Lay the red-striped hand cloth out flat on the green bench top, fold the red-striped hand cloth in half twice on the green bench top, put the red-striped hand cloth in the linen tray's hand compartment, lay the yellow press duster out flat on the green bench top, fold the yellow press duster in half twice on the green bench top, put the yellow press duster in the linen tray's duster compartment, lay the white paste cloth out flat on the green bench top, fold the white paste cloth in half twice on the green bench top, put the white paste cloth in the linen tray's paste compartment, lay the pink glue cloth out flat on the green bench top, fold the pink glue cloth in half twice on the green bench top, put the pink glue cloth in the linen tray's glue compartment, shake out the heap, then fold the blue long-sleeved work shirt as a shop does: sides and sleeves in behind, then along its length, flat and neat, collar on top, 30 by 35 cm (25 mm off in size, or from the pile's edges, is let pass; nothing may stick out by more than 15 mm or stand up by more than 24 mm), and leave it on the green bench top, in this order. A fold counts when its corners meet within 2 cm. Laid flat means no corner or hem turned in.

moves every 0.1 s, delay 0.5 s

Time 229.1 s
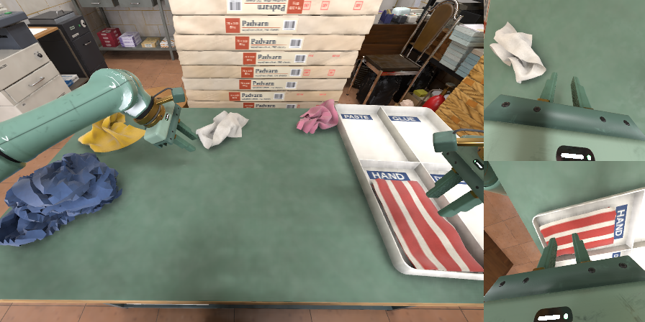C548 R599586297500600501508499600030e642545240 L468595354547586521497525403020e395557286 E500548

L462515526504491507497
L462515526504490507500
L461514525504490507500
L460513525504490507500
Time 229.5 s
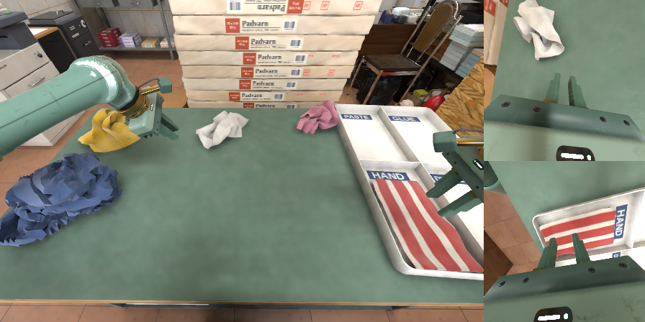C548 R599586297500600501508499600030e642545241 L453593362533589533509532406013e392554284 E500548

L460512526505491508497
L461512526505491508500
L461512525504491507495
L461513526504490507500e512500510
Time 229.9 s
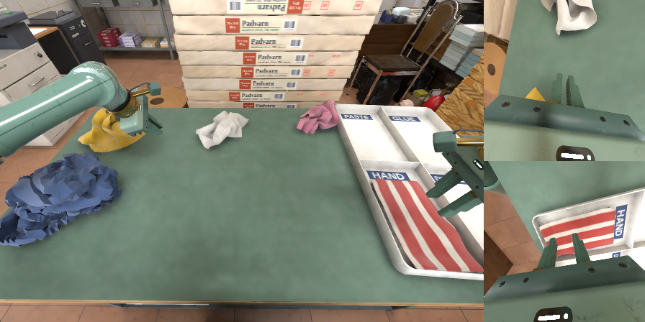C548 R599586297500600501508499600030e642545240 L437600373519589541518538409010e393556284 E500548

L464512526504491507500
L477506517503494505500
L492502505
L499500500
